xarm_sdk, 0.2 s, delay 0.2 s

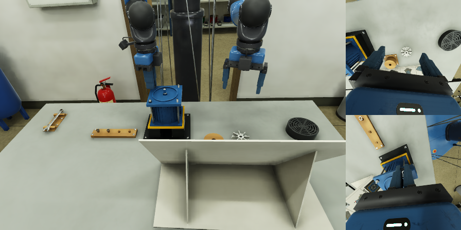R 421 -131 165, 0 0 -100, -97 23 0, 9. L 460 171 169, 0 0 -100, 34 94 0, 94. Camera 1042 -4 525, -78 -7 -63, -5 100 -6
right.set_servo_cartesian([421.0, -131.4, 164.6, -179.7, 0.0, -103.5])
right.set_gripper_position(83)
left.set_servo_cartesian([459.9, 171.1, 168.9, -179.9, 0.0, 160.3])
left.set_gripper_position(850)

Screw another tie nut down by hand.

right.set_servo_cartesian([417.8, -130.1, 165.3, -180.1, -0.1, -124.3])
right.set_gripper_position(70)
left.set_servo_cartesian([459.7, 171.0, 169.1, -179.9, 0.0, 160.3])
